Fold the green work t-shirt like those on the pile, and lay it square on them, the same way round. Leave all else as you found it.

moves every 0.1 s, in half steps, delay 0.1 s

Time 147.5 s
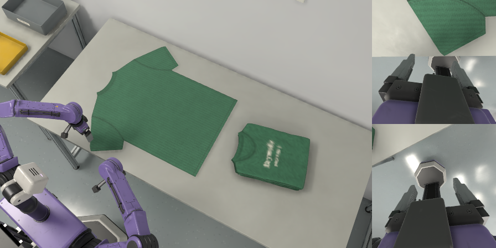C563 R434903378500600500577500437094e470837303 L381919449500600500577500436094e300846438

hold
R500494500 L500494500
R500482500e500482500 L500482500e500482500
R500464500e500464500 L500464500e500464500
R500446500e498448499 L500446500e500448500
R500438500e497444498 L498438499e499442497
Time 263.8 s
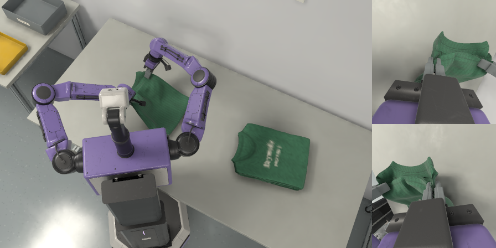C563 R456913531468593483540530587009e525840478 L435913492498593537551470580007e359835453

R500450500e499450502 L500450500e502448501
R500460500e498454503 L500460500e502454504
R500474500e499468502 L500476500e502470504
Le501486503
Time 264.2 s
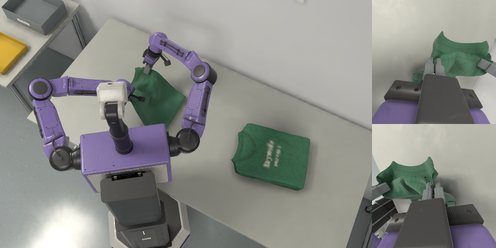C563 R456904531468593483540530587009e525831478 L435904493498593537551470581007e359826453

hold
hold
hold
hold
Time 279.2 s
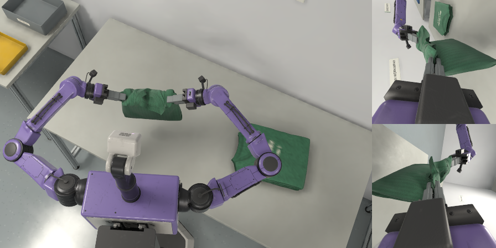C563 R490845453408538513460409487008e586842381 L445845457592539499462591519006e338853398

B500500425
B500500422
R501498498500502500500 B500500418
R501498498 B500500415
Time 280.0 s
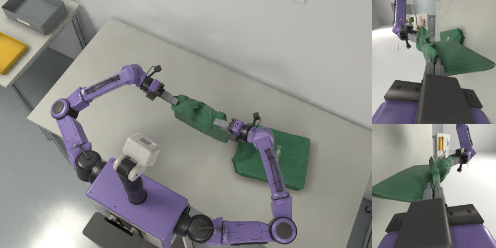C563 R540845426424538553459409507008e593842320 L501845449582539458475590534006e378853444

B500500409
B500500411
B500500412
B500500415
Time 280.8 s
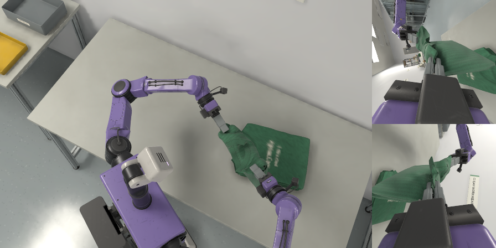C563 R573845377458538582467409525008e569842257 L549845416553539424494590542006e439853469

B500500433
B500500439
B500500445
R499500502 B500500452
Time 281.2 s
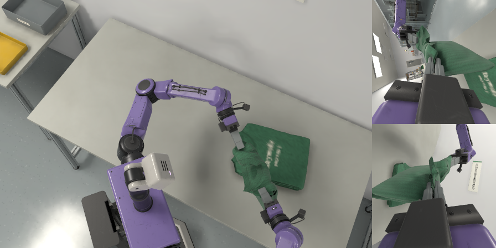C563 R579845355474538589472409531008e552842237 L563845397538539416502590543006e465853470

L498498503 B500500458
B500500465
B500500472
B500500479
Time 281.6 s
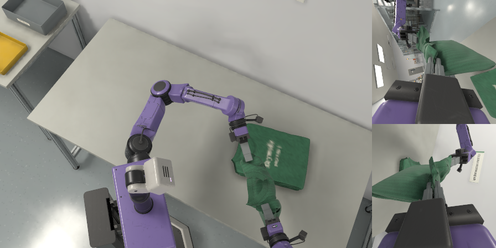C563 R580845341484538591476409534008e539842227 L569845385528539412507590542006e481853468

B500500486
R498498503 L498500503
B507500499
B519500500
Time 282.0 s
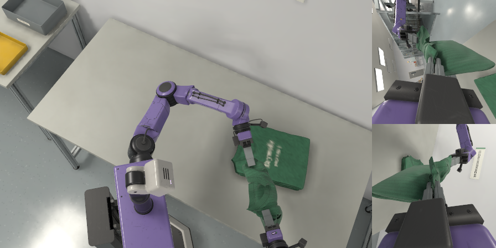C563 R580845337488538592477409534008e534842223 L571845381525539411508590542006e487853467

B534500500
R513506501 B546500500
R513506501499498502500 B556500500
R509504501 B563500499
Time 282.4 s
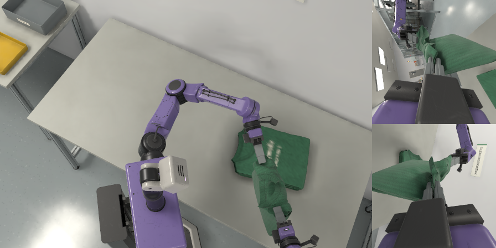C563 R594845340488538592477409535008e546842226 L584844385525539411508590542006e499853469

B565500499
B563500500
B558500500
B549500500
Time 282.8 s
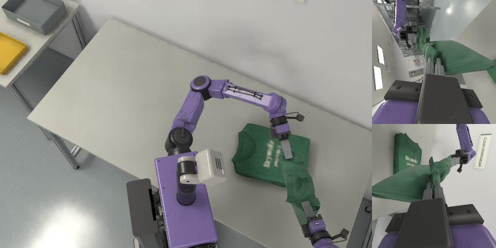C563 R620845345487538591477409535008e571842231 L611845390525539411508590542006e524853475

B537500499
B522500500
hold
hold
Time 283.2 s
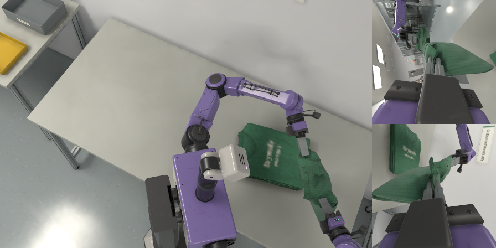C563 R634845348487538591477409535008e587842234 L625845393525539411508591542006e540853478

hold
hold
hold
hold
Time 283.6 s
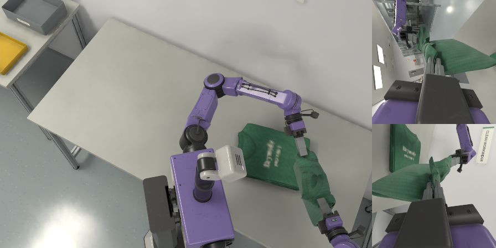C563 R632845348487538591476409535008e587842234 L623844392525539411508590542006e540853478

hold
hold
hold
hold
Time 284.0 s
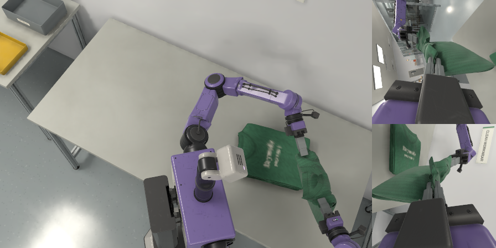C563 R632845348487538591476409535008e587842234 L623845392525539411508590542006e540853478

hold
hold
hold
hold
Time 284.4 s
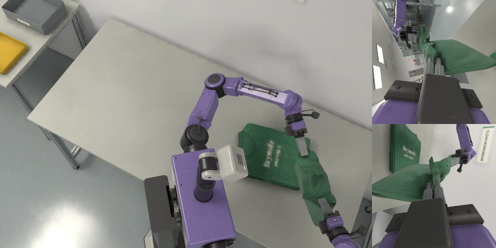C563 R633845348487538591477409535008e587842234 L623845392525539411508590542006e540853478

hold
hold
hold
hold
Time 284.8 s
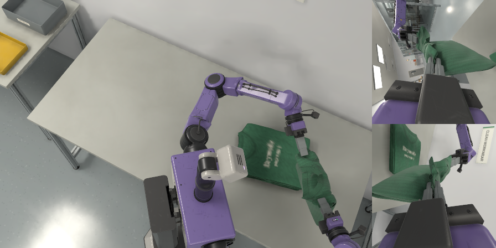C563 R633845348487538591477409535008e587842234 L623845392525539411508590542006e540853478

hold
hold
hold
hold
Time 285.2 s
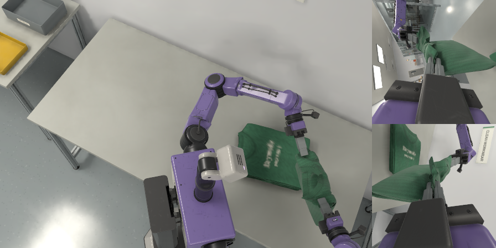C563 R633845348487538591477409535008e587842234 L623845392525539411508590542006e540853478

hold
hold
hold
hold
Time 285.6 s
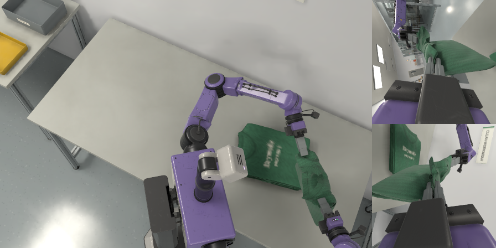C563 R633845348487538591477409535008e587842234 L623845392525539411508590542006e540853478

hold
hold
R501498506498502499500 L503500507503500499500
R503498511495504497500 L506500513
R503500518493506496500 L509500520506502499500
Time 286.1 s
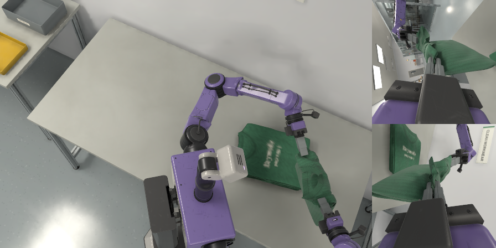C563 R633845348487539591476409535008e587842234 L623845393525539412508590542006e540853478

R503500521490508496500 L513500525507504500500
R503502525490510496500 L515502528510504499500
R504500528489512495500 L519502531512506500500
R506500532489512495500 L519502533513506499500
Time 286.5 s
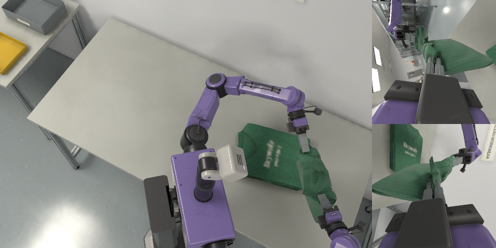C563 R633845352492543590476412541008e589840236 L626845397523543413509588546006e541852477

R507500535487512494500 L520500536514506497500
R507502538485514493500 L521500542515506498500
R508500540485514493500 L523500545517508496500
R507500542484516492500 L525502546518508497500
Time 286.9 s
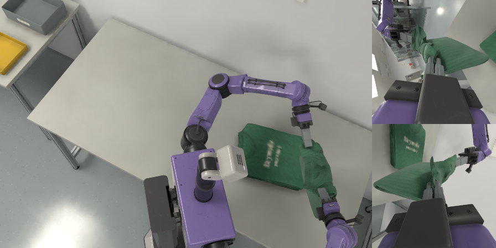C563 R634845358500550587477416549008e592836239 L629845403521550416511584552006e544850476

R507500545483516494500 L527500548517508496500
R509502546483518494500 L529500549519508496500
R510502549483518494500 L529502551519508496500
R509502550483518494500 L531502552519508496500
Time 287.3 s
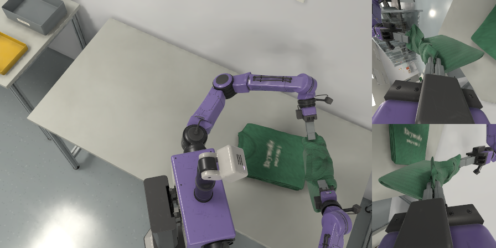C563 R636845366510558581479422558008e595830245 L634845411517557420516578560006e549848474

R509500550480518494500 L530502554519508496500
R509500550480520494500 L530500554519508493500
R510500551480520494500e515448566 L530502554520508494500
R509502550480520494500 L529502551519508493500e530484479
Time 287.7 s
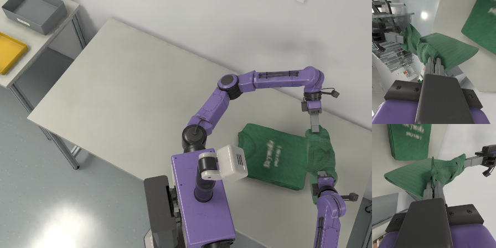C563 R638846375519566573483429568008e598821254 L639846421515565426521571567006e554844471

R509502550482518496500 L530500550519508493500e532486475
R510502549482518496500 L529502549519508493500
R508502547481518497500 L529500549519506493500
R508500547481518497500 L527500548519506493500
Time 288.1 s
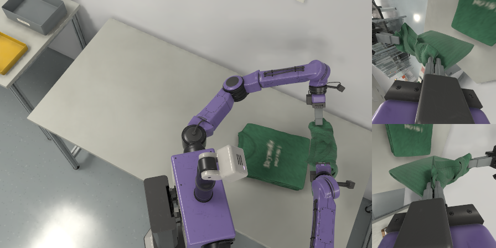C563 R639846383528572563489437577008e600814266 L644846429514572432527563573006e559842467

R506500546482518498500 L526500545517506492500
R507500542483518497500 L525502544516506493500
R506502539485516498500 L524502541514504492500
R507500535485514498500 L523500535514504492500
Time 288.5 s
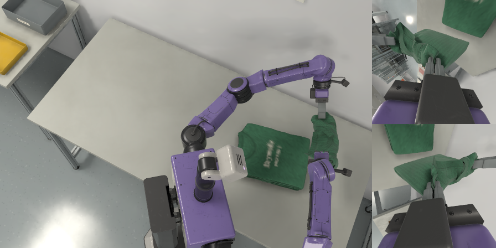C563 R640846391535577553496445583008e599807279 L648846437514577438532555577006e563838463

R506502532487512499500 L520500532513504494500
R503500530488512500500 L517500529513504494500
R503500525488512500500 L515500526510502495500
R502500523490510501500 L513500525509502494500
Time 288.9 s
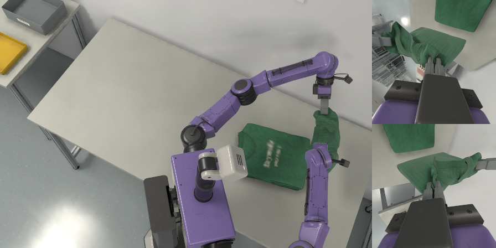C563 R641847397539580545502451587008e598803290 L652847442516581443536549579006e567835459

R501500517491508499500 L510498518508502495500
R501500510 L506500513
hold
hold
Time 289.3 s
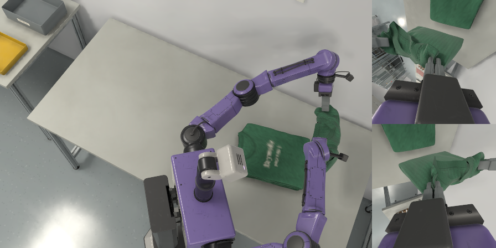C563 R642847400541582540505454589008e596802297 L653847445517582446538546581006e569834457

hold
L500498500
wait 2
R499502497
R498506499 L499504502
R496512500499500502500 L498510503500500500500
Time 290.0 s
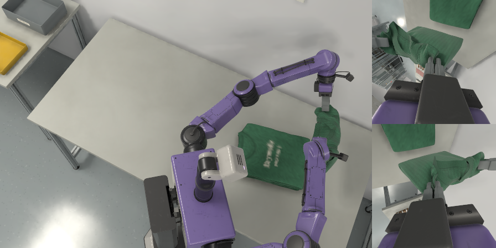C563 R642847400542582540505454589008e596802297 L653847445517582446538545581006e569833457

R494518501 L497518505
R493524503502500501500 L496522507498500499500
R493526503 L493524507497500501500
R491530504502500501500e509510496 L492526509
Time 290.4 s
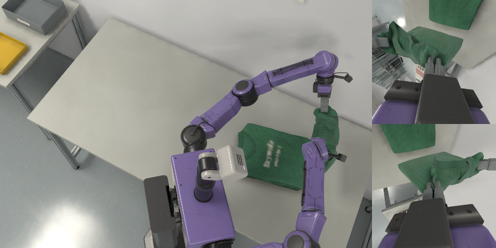C563 R641850401541581541505453588008e596802298 L653850446517582445538546580006e568835458

R489530503502498501500 L490528508497502501500
R488532504 L487530509
R485532505503498499500 L485530509497502501500
R481532507503500499500 L482530510496500502500
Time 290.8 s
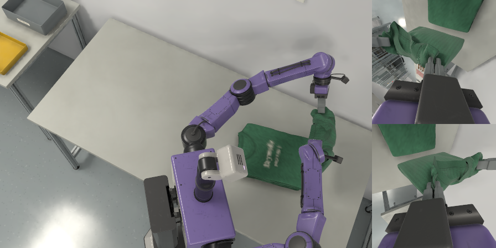C563 R640854402541581543504452587008e598804297 L651855447516581444538548579006e566838461

R474532507504498500500 L476530511494502501500
R471532505506498501500 L473532509493502503500e481528523
R466534505506498501500 L468532510493502503500e477534526
R464536505508498503500 L463532510494502506500e470530526
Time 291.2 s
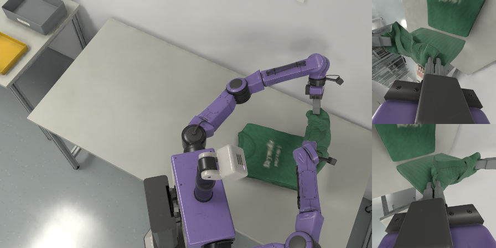C563 R636860404541579546503449586008e598804297 L648860449514579441538551577006e562842465

R459536505508498503500 L459534509494502506500
R456536506508496503500 L456534510493502507500
R455536507508496503500 L456534510493504507500
R455536507510498504500 L456536510493504507500
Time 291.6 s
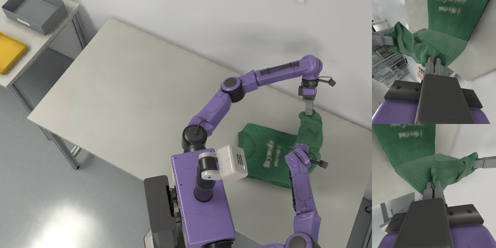C563 R630866405539577550502444583008e598804296 L641866450510578438537555575006e557847469

R457538508510498504500e503504502 L459536509493504507500
R457540508510498504500 L459540509491502506500
R457542508508496503500 L459540509491502506500
R458542507508498503500 L458542511491502506500
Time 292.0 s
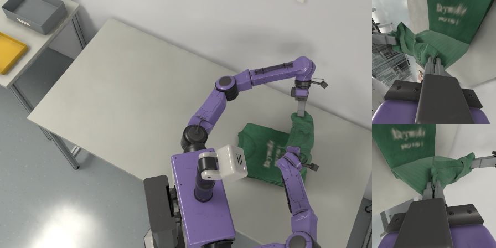C563 R623872407537574555502440580008e598804297 L634872452506575434537560572006e551850473

R460542508508498503500 L458542511493504507500
R460542508510498504500 L459540509493504507500
R460542508510498504500 L460542511493502507500
R461542509511498502500 L461542509491502506500
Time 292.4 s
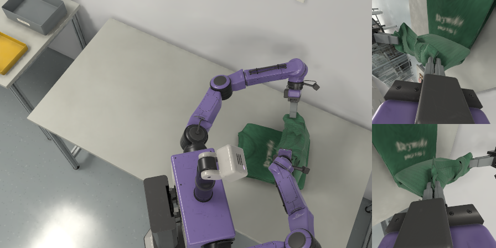C563 R616879409536572559502436577008e598804299 L627879453502572431535564568006e545853476

R461542509511498502500e518530509 L461542509491502506500
R461542509511498502500 L461542509491502506500
R464540508510498504500 L463540510493502507500
R464538508510498504500 L465540511493502507500
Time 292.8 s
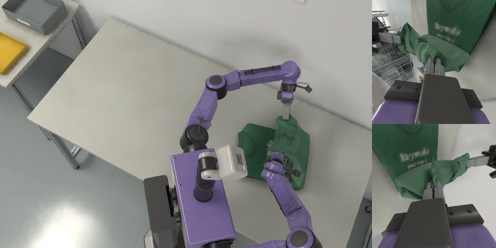C563 R609887410534569564502432573008e601809301 L621887455499569428534568565006e540855477

R467538508508498503500 L466538509494502506500
R467538508508498503500 L466538509494502506500
R468536506508498503500 L467536508494502506500
R468534506510500504500 L470534507493502507500e487516501
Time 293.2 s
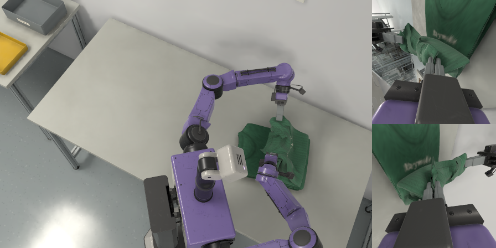C563 R604893412532566568502428570008e604815303 L615893457496566425532572562006e536857479

R471534505510500504500 L471532508495502508500
R472532506508500503500 L472532506496502507500
R475532506508498503500 L475530506496502507500
R475528506 L475528506
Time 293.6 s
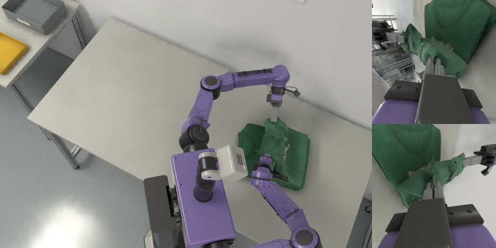C563 R599899413530564571503425566008e607823304 L610899458492564423529575560006e534859479

R478526505506500501500 L478526505497500505500
R481522504506500501500 L480524506497500505500
R482522503507500504500 L482520505497500505500
R485520502 L483520504497502505500
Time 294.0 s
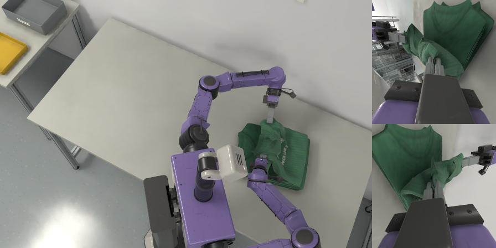C563 R595903414529562573503423564008e608829306 L607903459490562422527577558006e532860479

R486518503505500503500 L486516503495502504500
R487514501 L487514501
R492510502 L492510502
R496504500 L494506501499500502500
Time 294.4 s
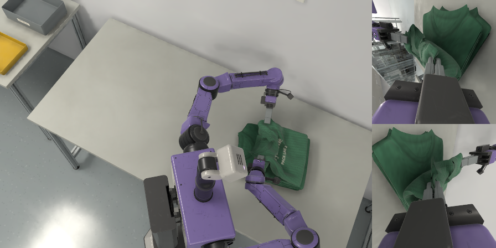C563 R593906414528560575505421562008e609834306 L604906459488560421526579556006e531860479

hold
hold
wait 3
R496502500503500499500 L497502501
R492506502 L493506500499500502500
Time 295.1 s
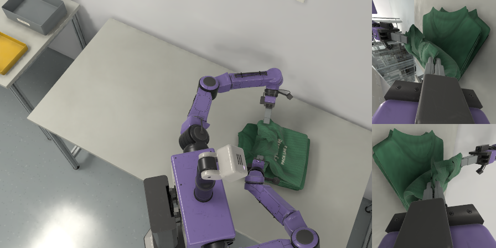C563 R593907414528560575505421562008e609834306 L604907459488560421526579556006e531861479

R487512501504500500500 L489510503496500502500
R485514502504498500500 L483514504
R482518503506498501500 L482516505496500502500
R479518503 L481518504496500502500
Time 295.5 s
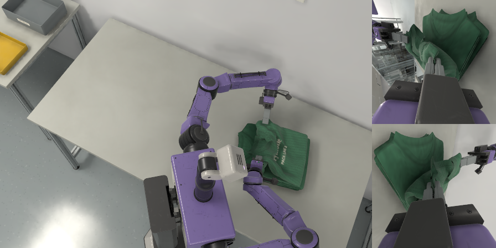C563 R591908415528559576505420560008e610837307 L602908460487558420525580554006e530861479

R477522502506500501500 L478522505495502504500
R477524502506500501500 L475524506495502504500
R476528504506500501500 L475528506495502504500
R476528504506500501500 L478528505497500505500
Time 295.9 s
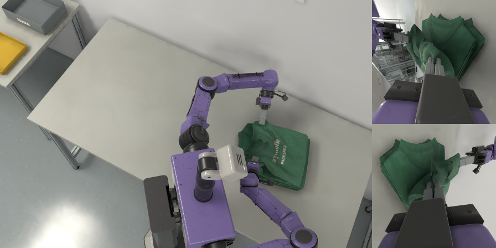C563 R587912415527557578505418558008e610842308 L599912461486556419524582552006e529862480

R475530503506500501500 L478530505497500505500
R476530501506500501500 L478530505497500505500
R477530502506500501500e497548501 L478530505
R480530502505500503500 L479530503498500503500
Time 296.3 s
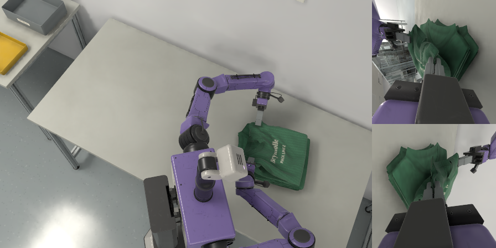C563 R583917416527554580505417555008e610849309 L595917461484554417522583551006e528863480

R480530502505500503500 L481528504498500503500
R483528501 L483528504497500505500
R486526500503500502500 L486524503e499518497
R488522500503500502500 L487522501498500503500e499522497
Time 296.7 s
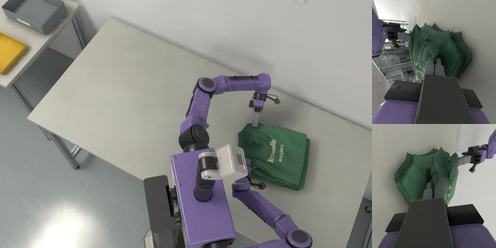C563 R580922416526553581506415553008e609856309 L592922462483553417520585549006e528864479

R490518501 L490518501
R491514499 L490514501
R493510500502500501500 L494510501499500502500
hold
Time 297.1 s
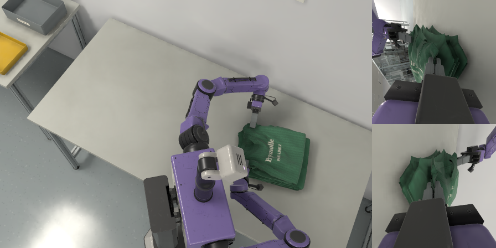C563 R578925417525552582507415552008e608860310 L590925462483552416519585549006e527866479

hold
hold
hold
hold
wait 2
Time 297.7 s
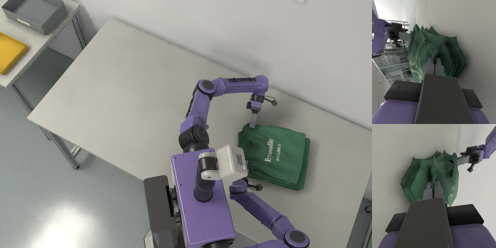C563 R578926417525551582507414551008e608861310 L590926463482551416518586548006e527867479

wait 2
R499500497
R499500494 L501500503
R498502492 L501500506
R499502490498500499500 L501502506501500498500
R497502489e503490499 L503502507
R499502487e501482506 L503502507499500497500
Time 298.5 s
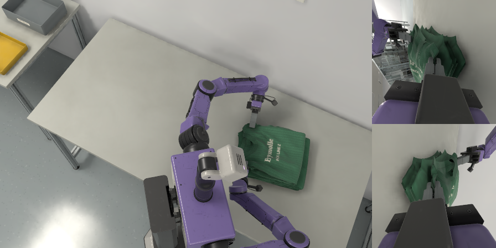C563 R577926416525551582507414551008e608861309 L590926463482551416518586548006e528867479

R497502489e500464519 L502500508
R496502491500500500500e498450529
R497502493e496456528 L500500504
R499502494498500499500e498476515
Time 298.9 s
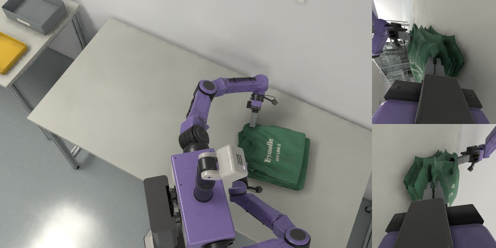C563 R577926414525551582506414551008e608856312 L590926464483551416520586548006e528867478

Re499490506
hold
R499500497
hold
